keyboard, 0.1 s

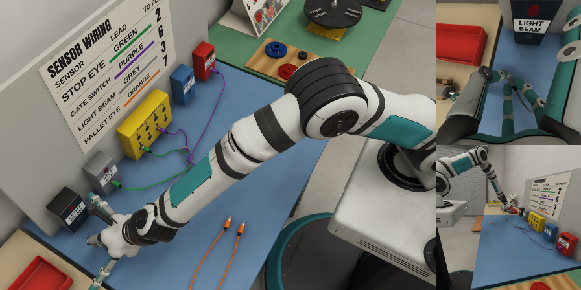R -288 888 330, -65 75 12, 75 61 27, 17, tips 0 -16 146, 113 -36 129, 11 13 147, -11 13 147, -106 -34 135. Base. Camera 958, -1 82 58, 100 1 0

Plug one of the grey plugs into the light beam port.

> a1 f1 w3 i1 e3 ring 1 0 -1
